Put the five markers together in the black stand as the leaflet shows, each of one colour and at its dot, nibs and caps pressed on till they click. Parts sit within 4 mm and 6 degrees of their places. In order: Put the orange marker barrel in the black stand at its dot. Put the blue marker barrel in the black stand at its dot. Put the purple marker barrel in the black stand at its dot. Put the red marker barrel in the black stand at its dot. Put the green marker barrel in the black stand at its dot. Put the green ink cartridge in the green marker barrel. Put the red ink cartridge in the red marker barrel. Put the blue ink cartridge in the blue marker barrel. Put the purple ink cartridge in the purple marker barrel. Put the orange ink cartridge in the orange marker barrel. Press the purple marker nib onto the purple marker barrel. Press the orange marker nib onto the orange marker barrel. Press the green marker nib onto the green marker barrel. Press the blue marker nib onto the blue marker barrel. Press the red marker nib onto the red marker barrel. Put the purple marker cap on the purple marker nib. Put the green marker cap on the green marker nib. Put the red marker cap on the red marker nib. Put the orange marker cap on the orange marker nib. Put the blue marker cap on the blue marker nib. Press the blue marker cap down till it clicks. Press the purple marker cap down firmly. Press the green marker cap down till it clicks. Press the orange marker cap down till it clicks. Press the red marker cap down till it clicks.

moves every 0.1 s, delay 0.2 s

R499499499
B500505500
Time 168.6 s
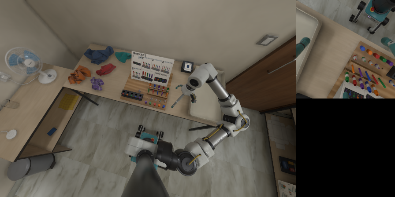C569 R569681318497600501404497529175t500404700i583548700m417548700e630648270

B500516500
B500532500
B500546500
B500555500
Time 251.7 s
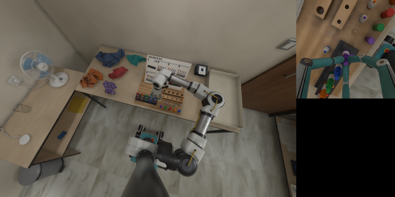C569 R521720339499600497474497403009t500490698i509506699m490506699e601644298

Rt500495501i505502501m495502501
Rt500497501i503501501
hold
R499498499
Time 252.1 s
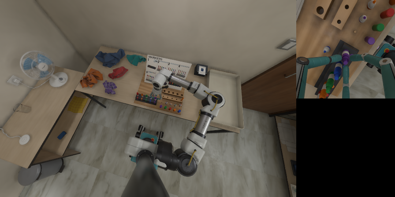C569 R521720339499600497474497403023t500482699i515509699m485509699e601644298

R500496499
R501489499
R505481499
R517474498
R532471498
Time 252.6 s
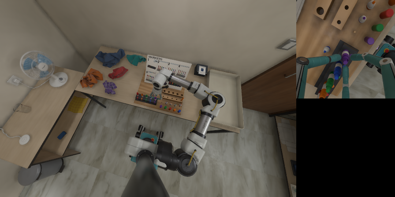C569 R521719339499600497474497404025t500481699i516510700m484510700e601643298

R547476498
R557483498e539495467
R562491498e539497464
R563495498e538500462
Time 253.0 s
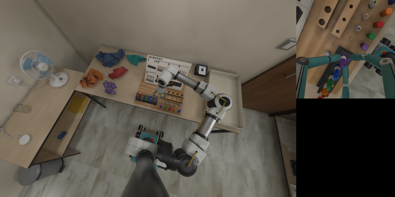C569 R531710339499600498474498403025t500481699i516510700m484509700e609639292

R563498497
R564500497
R565501497
R564502497
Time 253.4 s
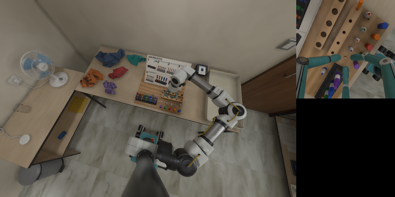C569 R554708338499600498474498403025t500481699i516510700m484509700e622639279

R560509498
R554517499
R539528499
R523534499
